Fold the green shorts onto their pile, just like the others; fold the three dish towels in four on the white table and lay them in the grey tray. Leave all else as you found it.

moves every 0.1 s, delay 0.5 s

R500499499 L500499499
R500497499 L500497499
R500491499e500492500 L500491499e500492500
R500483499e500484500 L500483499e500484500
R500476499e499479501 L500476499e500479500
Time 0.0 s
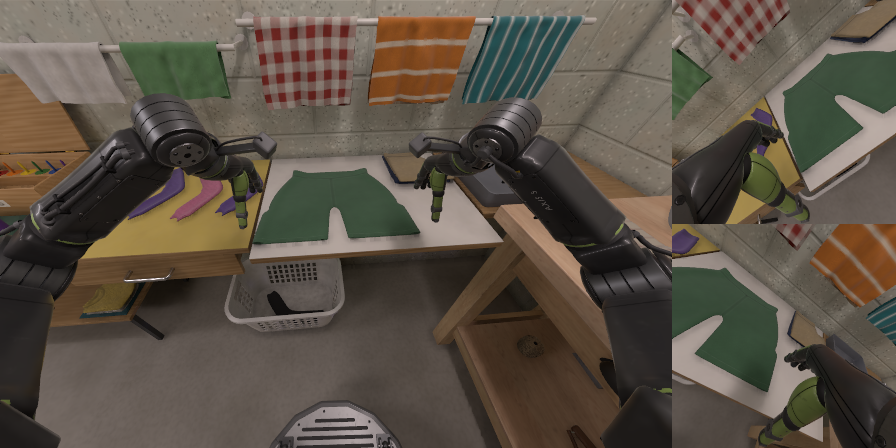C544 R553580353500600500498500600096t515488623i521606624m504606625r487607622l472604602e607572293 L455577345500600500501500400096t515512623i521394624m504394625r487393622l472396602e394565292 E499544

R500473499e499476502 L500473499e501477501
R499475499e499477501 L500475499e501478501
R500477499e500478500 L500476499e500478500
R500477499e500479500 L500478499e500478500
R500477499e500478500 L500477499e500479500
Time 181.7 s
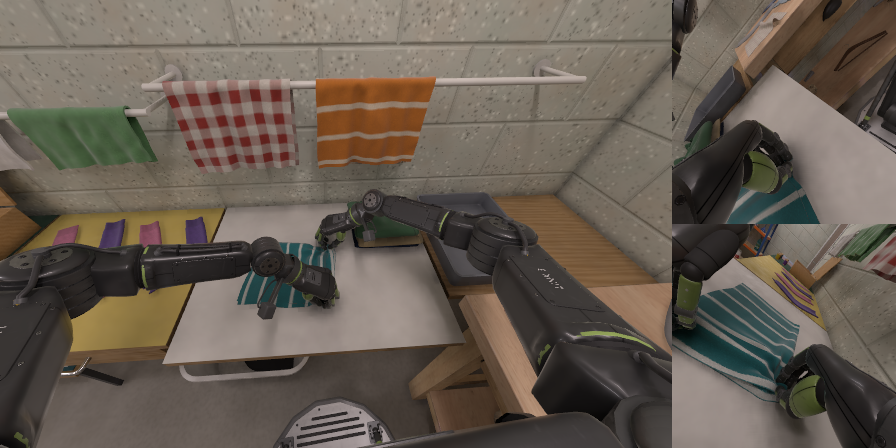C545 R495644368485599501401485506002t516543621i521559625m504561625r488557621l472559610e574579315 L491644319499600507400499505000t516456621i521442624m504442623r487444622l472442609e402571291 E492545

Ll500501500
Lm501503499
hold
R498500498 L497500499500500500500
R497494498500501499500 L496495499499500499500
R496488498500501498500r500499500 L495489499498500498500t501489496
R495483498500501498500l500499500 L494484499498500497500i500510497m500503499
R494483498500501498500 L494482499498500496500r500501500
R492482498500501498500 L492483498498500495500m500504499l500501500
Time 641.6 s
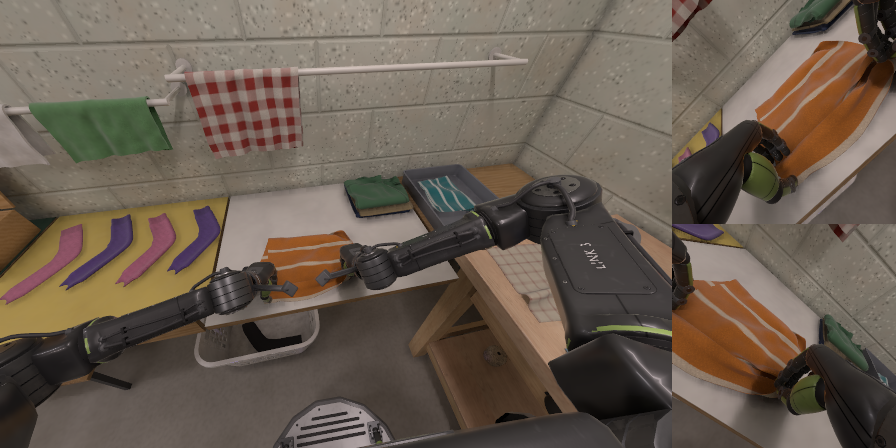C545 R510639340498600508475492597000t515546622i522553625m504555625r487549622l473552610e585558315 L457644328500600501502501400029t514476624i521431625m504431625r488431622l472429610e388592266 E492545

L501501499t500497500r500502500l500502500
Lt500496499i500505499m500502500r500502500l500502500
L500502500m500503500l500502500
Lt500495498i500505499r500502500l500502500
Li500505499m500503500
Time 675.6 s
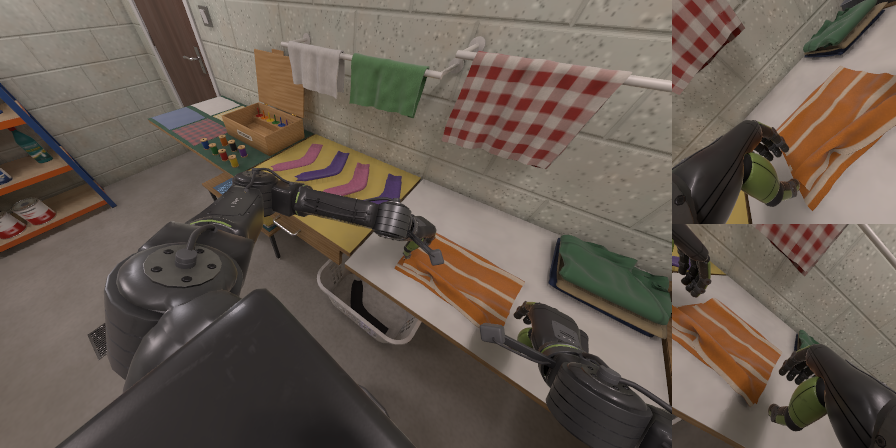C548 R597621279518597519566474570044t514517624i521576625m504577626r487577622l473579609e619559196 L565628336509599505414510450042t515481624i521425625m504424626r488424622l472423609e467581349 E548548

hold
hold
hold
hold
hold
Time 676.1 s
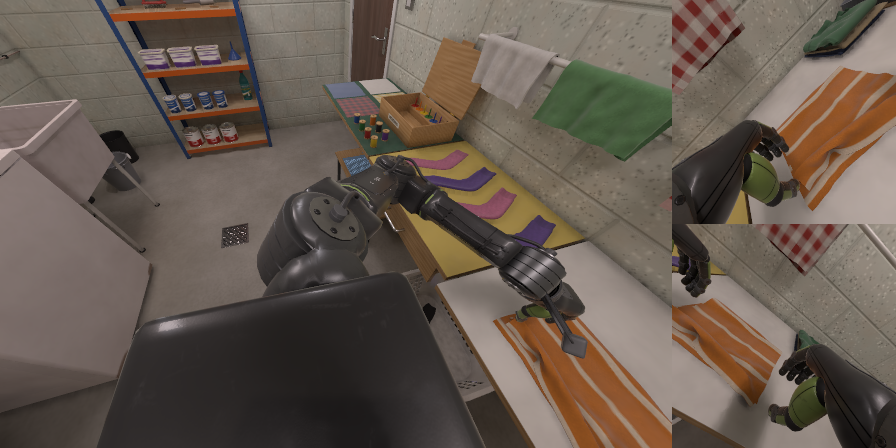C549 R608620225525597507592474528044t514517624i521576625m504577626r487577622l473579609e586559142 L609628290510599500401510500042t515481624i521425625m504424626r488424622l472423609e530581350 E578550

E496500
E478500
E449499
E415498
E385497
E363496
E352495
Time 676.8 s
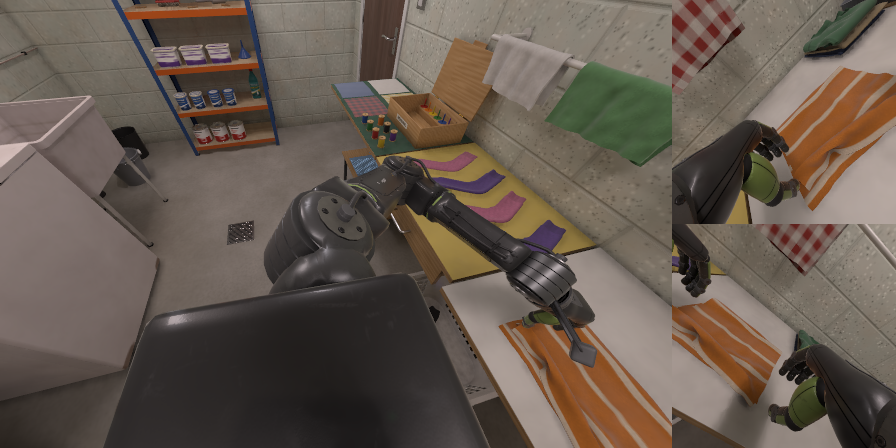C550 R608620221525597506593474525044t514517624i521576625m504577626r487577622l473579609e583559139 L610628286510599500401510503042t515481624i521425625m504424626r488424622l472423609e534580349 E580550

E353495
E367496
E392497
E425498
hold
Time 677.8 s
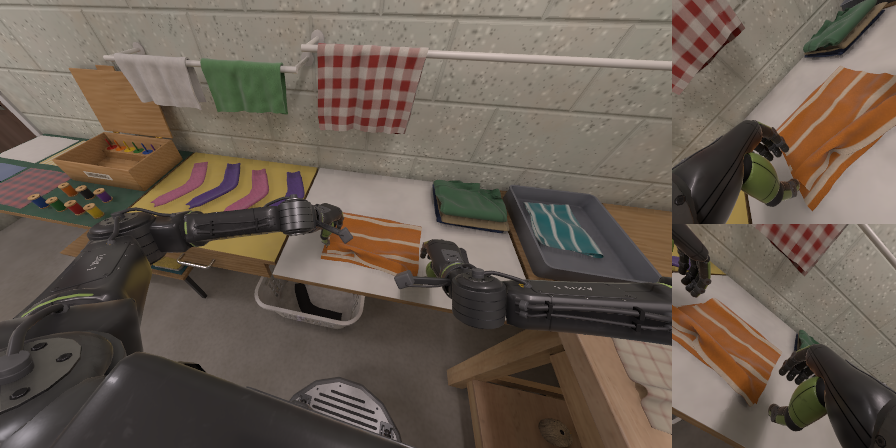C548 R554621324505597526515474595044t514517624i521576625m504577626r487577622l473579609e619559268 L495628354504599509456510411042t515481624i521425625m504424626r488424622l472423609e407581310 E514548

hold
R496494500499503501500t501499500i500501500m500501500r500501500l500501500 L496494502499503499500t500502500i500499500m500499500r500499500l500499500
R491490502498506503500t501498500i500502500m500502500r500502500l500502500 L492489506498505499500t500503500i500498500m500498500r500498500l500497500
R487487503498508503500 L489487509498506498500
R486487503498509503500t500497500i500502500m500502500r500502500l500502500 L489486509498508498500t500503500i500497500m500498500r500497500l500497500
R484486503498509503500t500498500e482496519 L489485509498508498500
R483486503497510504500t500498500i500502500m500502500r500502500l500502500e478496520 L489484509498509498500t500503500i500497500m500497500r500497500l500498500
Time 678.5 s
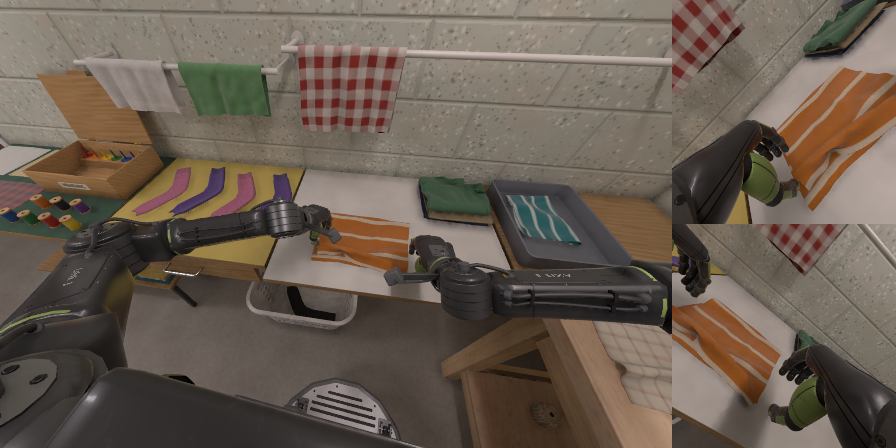C548 R550621326504597526512474596044t514517624i521576625m504577626r487577622l473579609e617559273 L491628353504599509459510409042t515481624i521425625m504424626r488424622l472423609e404581306 E512548

R481486504497511504500e476496521 L490484510498509498500
R479487504498511504500t500498500i500503500m500502500r500503500l500502500e473498521 L491484510497509498500t501503500i500497500m500497500r500497500l500497500
R478488504498511504500t500498500r500502500 L493485510497510498500i500498500r500498500
R477490504498512504500t500497500i499502500m500502500r500502500l500502500 L495484510498510498500t500503500i500497500m500498500r500498500l500497500
R475491505498512504500 L498485509498510498500t500502500
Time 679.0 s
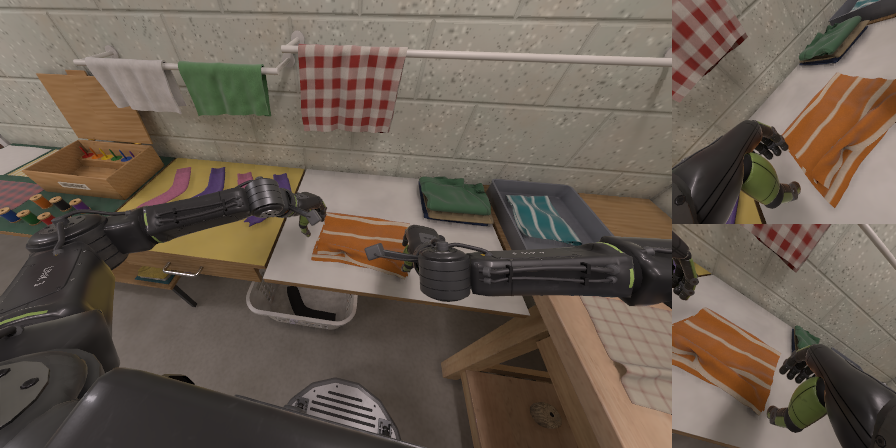C548 R544615328502598522527478594050t515515624i521579625m504579626r487579622l473582609e610558280 L486622358508600505449508414048t514485624i521422625m504422626r488421622l472419609e398575304 E512548

R474492505499512504500t500497500i500502500m500503500r500502500l500502500e467495518 L499486508497510499500t500502500i500498500m500497500r500498500l500498500
R474492505499512504500t500498500r500502500e466482517 L500487507497511499500m500498500r500498500
R474492506499512504500t500498500i500502500m500502500r500503500l500502500e465477514 L500487507498510499500t500502500i500498500m500498500r500497500l501498500e505500504
R474493506499511504500i500502500r500502500e465480512 L501488507498510499500r500498500e509497508
R474494506499510503500t500498500i500502500m500502500r500502500l500502500e466484509 L501490506498510500500t500502500i500498500m500498500r500498500e510495509
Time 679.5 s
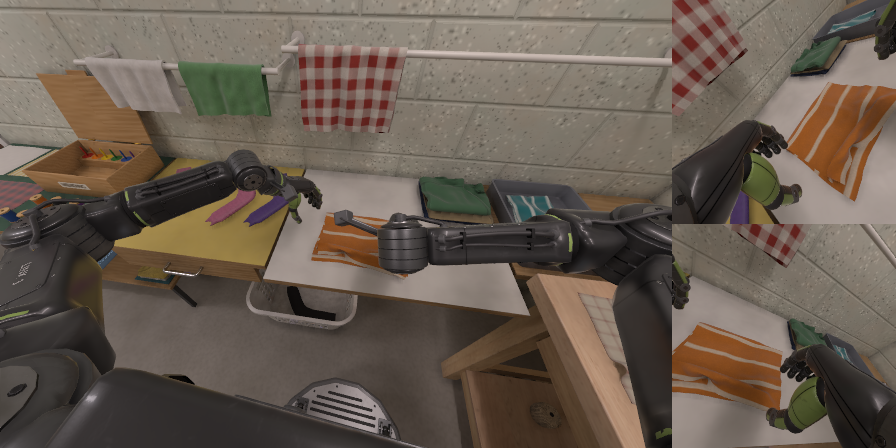C548 R531608331498599517550486586056t515512624i521582625m504582626r487583621l473585609e597557291 L481613364512599498434507426056t515489624i521418625m504418626r487417622l472414609e396569304 E512548

R476495506499510503500e468486507 L501490506498508500500
R477496506500510503500t500498500i500502500r500502500l500501500e470488505 L501492505498508500500t500502500i500498500m500498500r500499500l500499500
R478497506500508503500r500501500e473500504 L502492505498507500500i500499500r500499500
R480498504500507502500i500501500e477514504 L502493503499506500500
R489498502e488512502
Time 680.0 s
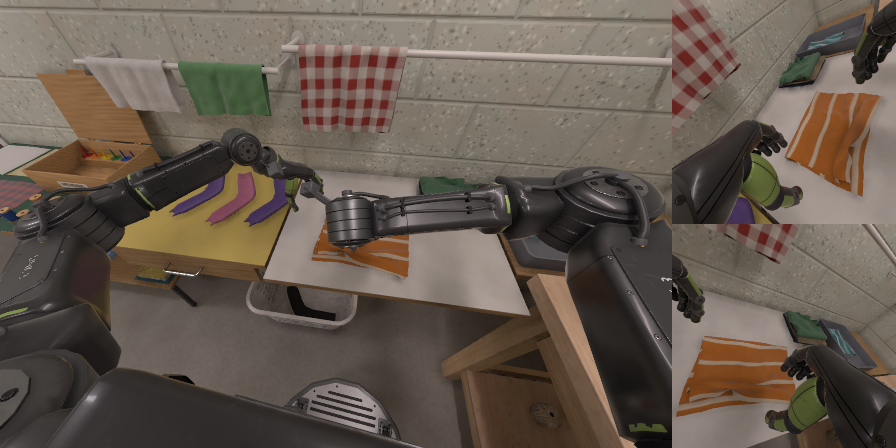C548 R516605334494599516568492573061t515509624i521585625m504585626r487586621l473588609e579550299 L481607369513599491421505439061t515491624i521415625m504415626r487414622l473412609e400567307 E512548

R497498500e496504501
hold
hold
hold
hold
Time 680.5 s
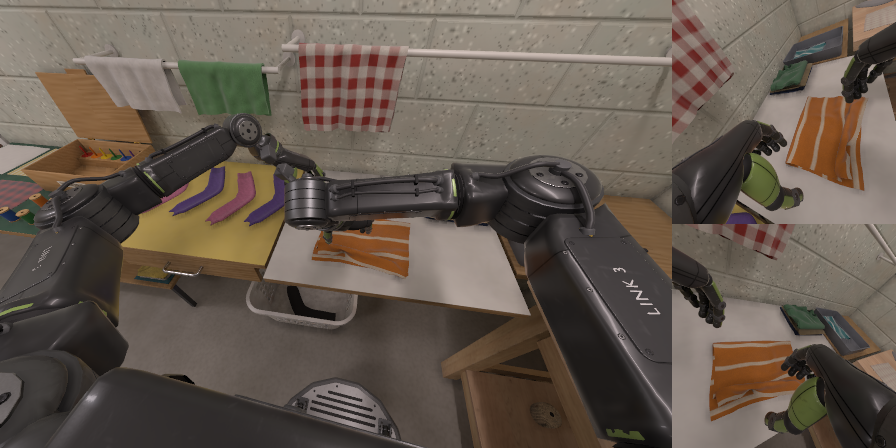C548 R504604338492599515579496562065t515507624i521587625m503586626r487587622l473589609e563549302 L482604371512598487413504450065t515493624i521413625m504413625r487413622l473411609e405566311 E512548

B500502497
L501498499 B500507490
B499515478
B499523466
L498499499500501500500 B499530455
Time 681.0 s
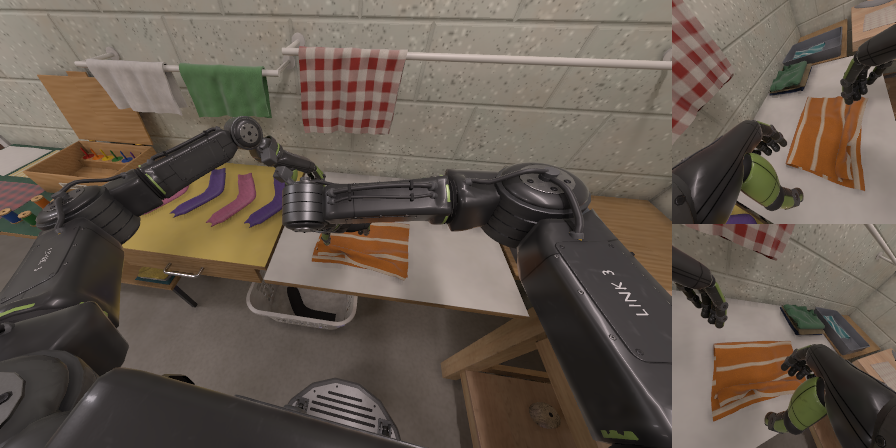C548 R504605338492598516579496562065t515507624i521587625m503586626r487587622l473589609e562551302 L482605371512598487413504450065t515493624i521413625m504413625r487413622l473411609e405566311 E512548

B499536446
B499542438
B500546431
B500550426
B500551423
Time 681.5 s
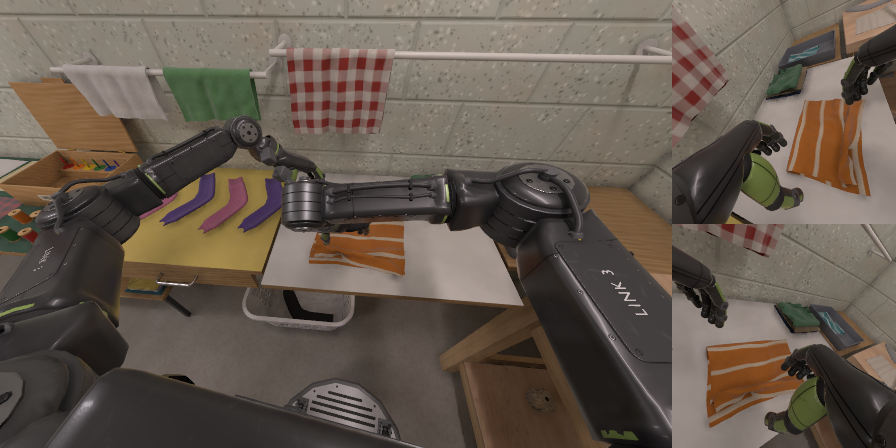C548 R504605338492598516579496562065t515507624i521587625m503586626r487587622l473589609e561551304 L481605371512598487413504450065t515493624i521413625m504413625r487413622l473411609e404566309 E512548

B500553421
B501553421
B500552423
B500548427
B500545433
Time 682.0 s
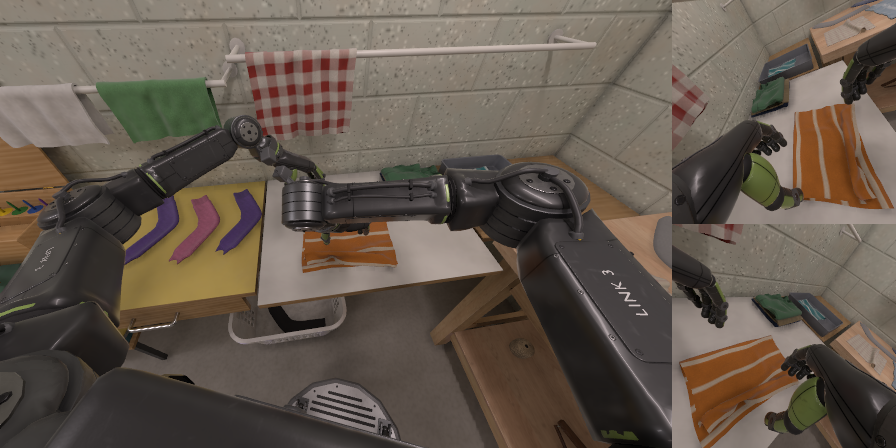C548 R504605338492598516579496562065t515507624i521587625m503586626r487587622l473589609e562551303 L481605372512598487413504451065t515493624i521413625m504413625r487413622l473411609e405566312 E512548

B500540440
B499534449
B499528458
B499521469
B499513481
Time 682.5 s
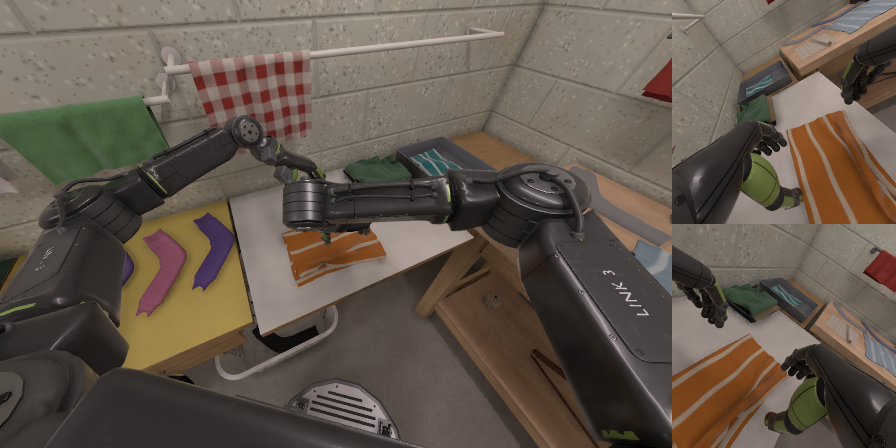C548 R505605338493598516578496562065t515507624i521587625m503586626r487587621l473589609e563551304 L482605372512598487413504451065t515493624i521413625m504413625r487413622l473411609e406566309 E512548

B500505492
hold
hold
hold
hold
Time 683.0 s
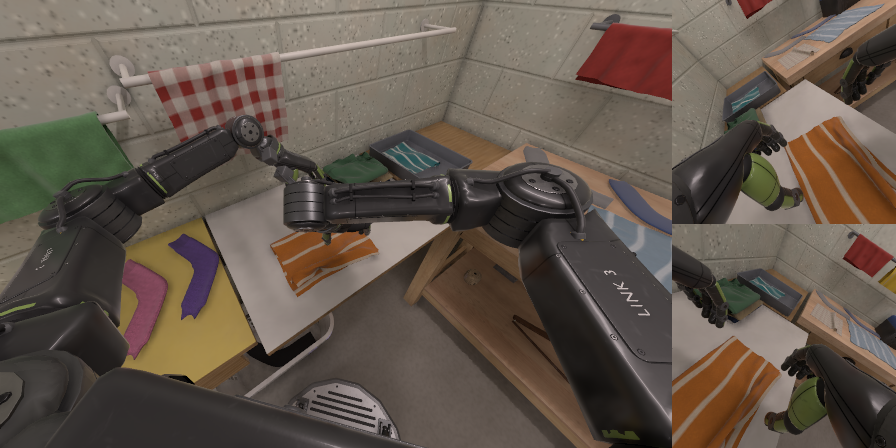C548 R505605338492598516579496562065t515507624i521587625m503586626r487587622l473589609e564550302 L482605371512598487413504451065t515493624i521413625m504413625r487413622l473411609e406566310 E512548

hold
hold
hold
hold
R501501499 L501501499
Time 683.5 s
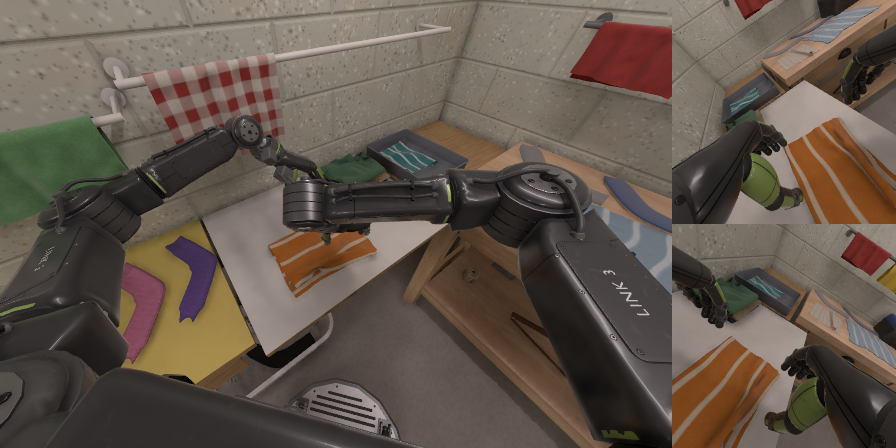C548 R504605338492598516579496562065t515507624i521587625m503586626r487587621l473589609e562550302 L482605371512598487413504451065t515493624i521413625m504413625r487413622l473411609e405566311 E512548

R500507499e499508500 L500506499e501508500
R500515498e499516500 L500514498e501516500
R501522498e499521500 L500522498e501521500
R501520499e499520500 L501521499e501520501
R501519499e499521500 L501519499e501521501
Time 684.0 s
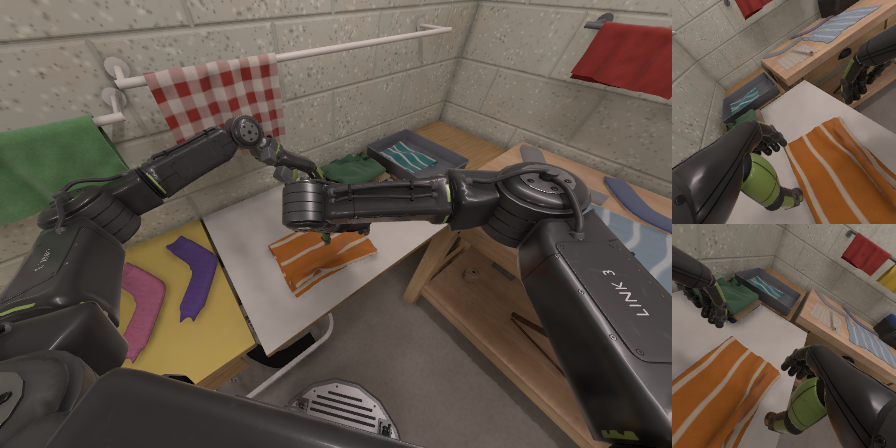C548 R504605338492598516579496562065t515507624i521587625m503586626r487587622l473589609e562550302 L482605371512598487413504451065t515493624i521413625m504413625r487413622l473411609e405566311 E512548

R501520499e499523500 L501520499e501522501
R501522499e499524500 L501521499e501523500
R501518499e499520500 L501518499e501521500
R501517499e499518500 L501517498e501520500
R501515499e499517500 L501515498e500517500
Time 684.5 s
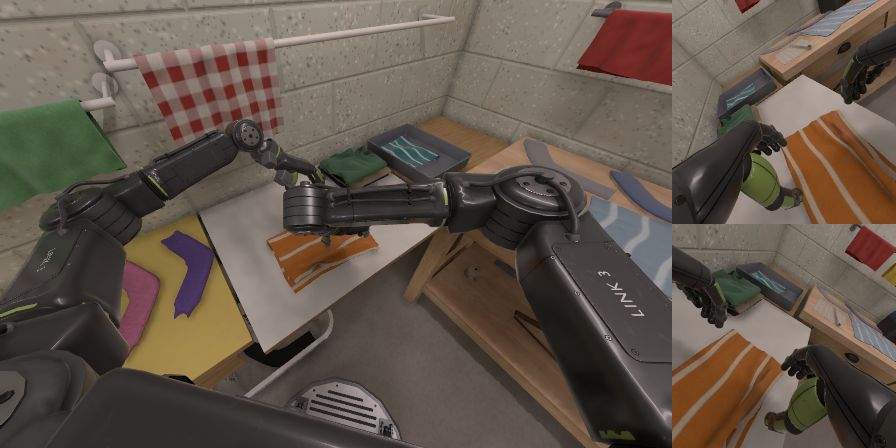C548 R504607338492598516579496562065t515507624i521587625m503586626r487587621l473589609e562550302 L482607371512598487413504451065t515493624i521413625m504413625r487413622l473411609e405566311 E512548

R501510498e499514500 L500510499e500515501
hold
hold
hold
hold
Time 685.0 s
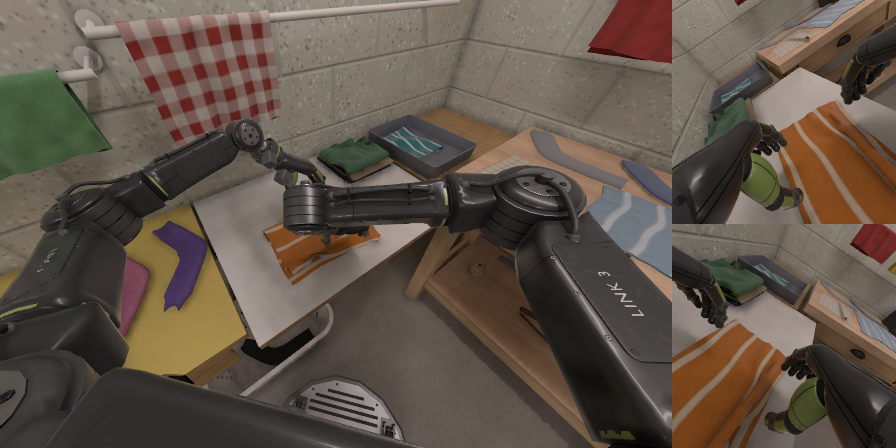C548 R504607338492598516579496562065t515507624i521587625m503586626r487587622l473589609e562551303 L482607371512598487413504451065t515493624i521413625m504413625r487413622l473411609e405567311 E512548

hold
R499504501 L501504499
R497509502 L500508500
R495512503501501500500 L499511501
R495513504501501501500 L498512502499501500500
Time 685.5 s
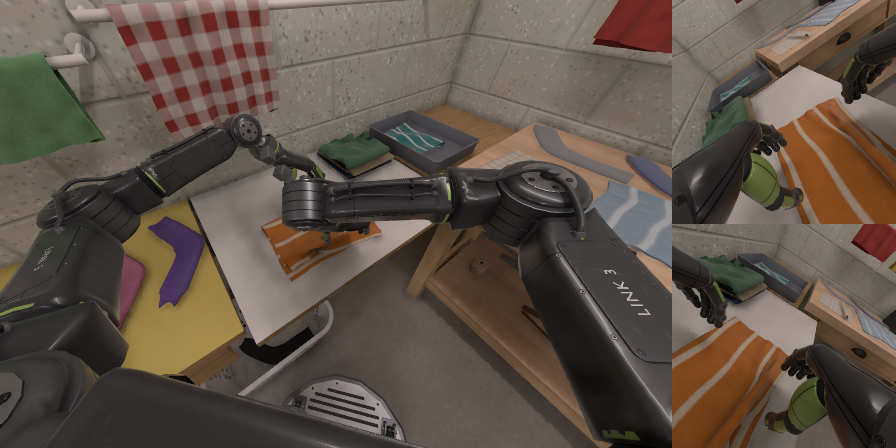C548 R504604338492598516579496562065t515507624i521587625m503586626r487587621l473589609e562550303 L481605372512598487413504451065t515493624i521413625m504413625r487413622l473411609e405566311 E512548

R495513504501501501500e493516500 L498513501
R496513504e495521499 L499513501
R496512503501501501500 L499511501500501499500
R497509503 L499509501
R498505501
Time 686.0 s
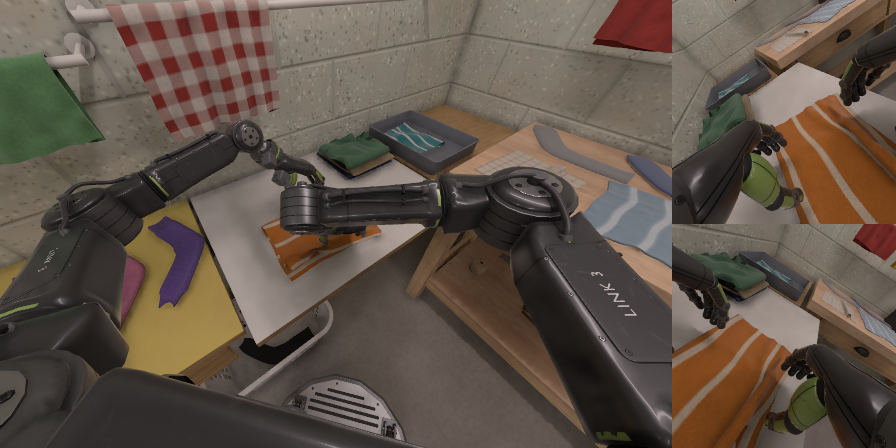C548 R503608339493598516579496561065t515507624i521587625m503586626r487587622l473589609e560552303 L481608372512598487413504451065t515493624i521413625m504413625r487413622l473411609e405567311 E512548

L500501499
hold
L501499499
hold
hold
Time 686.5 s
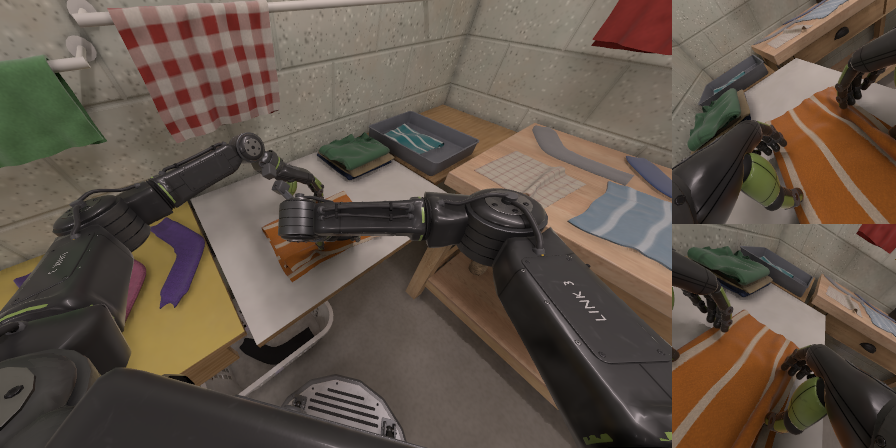C548 R500616342491598517580496560065t515507624i521587625m503586626r487587622l473589609e558561302 L480616373513598485412504452065t515493624i521413625m504413625r487413622l473411609e406571311 E512548

hold
L502498499
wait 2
L500499498
hold
R501501499 L500501499
R501505499 L501505499
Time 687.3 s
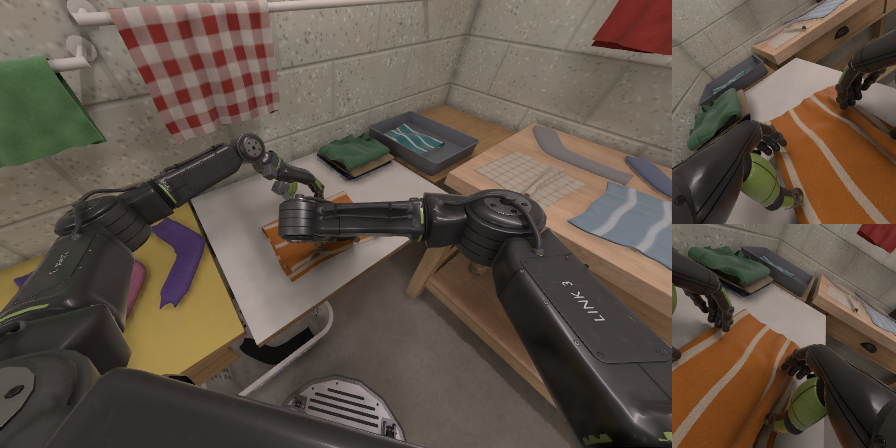C548 R500616342491598518580496560065t515507624i521587625m503586626r487587622l473589609e557561302 L480616373513598485412504452065t515493624i521413625m504413625r487413622l473411609e407571311 E512548

R501508500 L502508498
R500508500 L502509498
R500507499 L501508498
R500506499 L501507498
R500504499 L501506498
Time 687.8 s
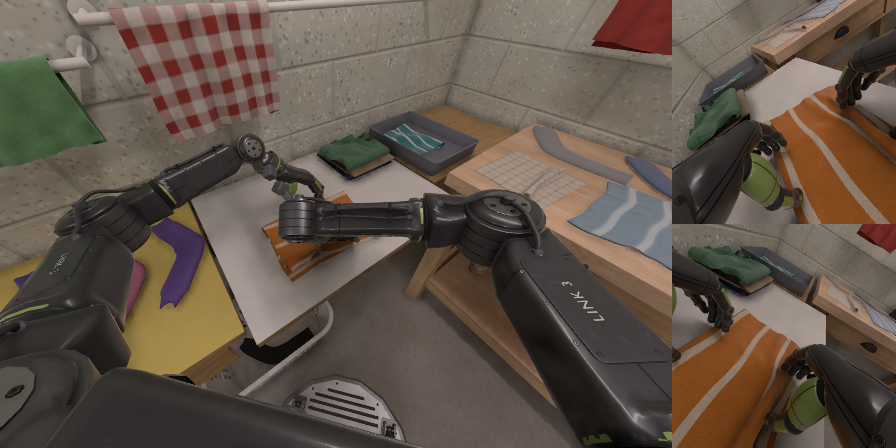C548 R500617342491598518580496560065t515507624i521587625m503586626r487587622l473589609e557561302 L480617373513598485412504452065t515493624i521413625m504413625r487413622l473411609e407571311 E512548

L501505498
R501501499m501501500 L501505498
hold
R501502500
hold
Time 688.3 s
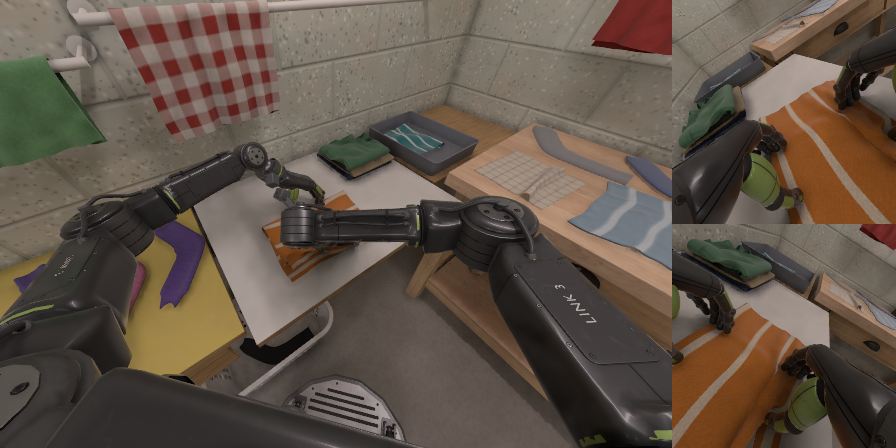C548 R500621342491598518580496560065t515507624i521587625m503586626r487587621l473589609e557564302 L481622373513598485412504452065t515493624i521413625m504413625r487413622l473411609e407574311 E512548

Rm500501500 L500504498t500499500
hold
hold
Lt501498501
hold
R501502499
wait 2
Ri500499500 L501504498499500500500
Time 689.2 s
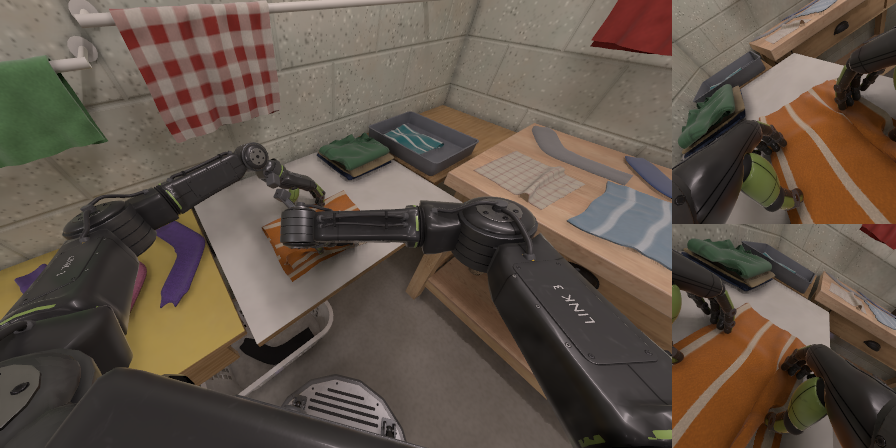C548 R500621343491598518580496560065t515507624i521587625m504587625r487587621l473589609e557564303 L481622374512598486412504452066t515494624i521413625m504413625r487413622l473411609e407574311 E512548

Rt500501500 L501504498499500501500
Rm499501500 L501503498499500501500t500499500
Lt500500499i500501500r500503500l500503500
Lt500496500i500503500m500502500r500506500l500506500
Lt500492500i500506500m500503500r500506500l500506500
Rm500501501r501500500 L500504498t500494500r500505500l500504500
Lt500496500m500503500r500504500l500503500
R501502500 L501504498m500503500r500504500l500503500
